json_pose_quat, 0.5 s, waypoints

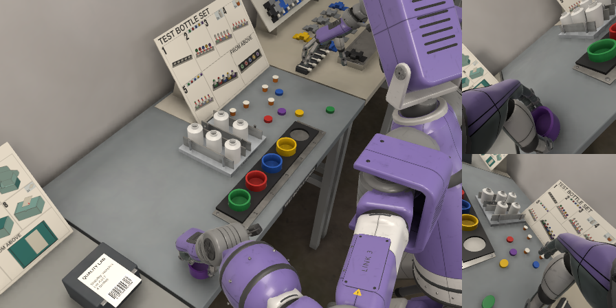R 449 -344 162, 0 -1 -100, 87 50 0, 96, tips 15 -12 123, 24 105 124, 6 106 125, -10 40 66. L 373 382 37, 0 0 -100, -99 17 0, 51, tips 15 -12 124, 24 -79 125, 6 -78 125, -10 -40 63. Base. Camera -17 792 922, 42 -58 -70, -81 -58 -1
{"right": {"position": [0.449, -0.344, 0.162], "rotation": [0.002, 0.501, 0.866, -0.002], "gripper": 0.096, "thumb": [0.015, -0.012, 0.123], "index": [0.024, 0.105, 0.124], "middle": [0.006, 0.106, 0.125], "ring": [-0.010, 0.040, 0.066]}, "left": {"position": [0.373, 0.382, 0.037], "rotation": [0.001, -0.644, 0.765, 0.000], "gripper": 0.051, "thumb": [0.015, -0.012, 0.124], "index": [0.024, -0.079, 0.125], "middle": [0.006, -0.078, 0.125], "ring": [-0.010, -0.040, 0.063]}, "base": [0.000, 0.000, 0.000]}

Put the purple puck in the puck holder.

{"right": {"middle": [0.005, 0.106, 0.125]}, "left": {"position": [0.404, 0.296, 0.091], "rotation": [0.001, -0.624, 0.782, -0.001], "gripper": 0.036, "thumb": [0.016, -0.034, 0.122], "index": [0.023, -0.068, 0.124], "middle": [0.006, -0.066, 0.123], "ring": [-0.010, -0.040, 0.058]}}
